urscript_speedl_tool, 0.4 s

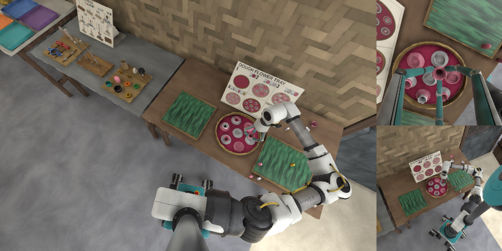R 390 983 355, -1 100 0, -60 -1 -80, 33, tips 0 -22 199, 19 12 199, -21 13 199. Base. Camera 1077, -1 92 39, 100 1 0

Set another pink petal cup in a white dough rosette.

speedl(in_tool([-0.136, 0.004, 0.022, 0.02, 0.01, 0.05]), a=5)
rq_move(228)
set_thumb([0.000, 0.000, 0.000])
set_index([0.000, 0.000, 0.000])
set_middle([0.000, 0.000, 0.000])
set_base([0.000, 0.000, 0.000])
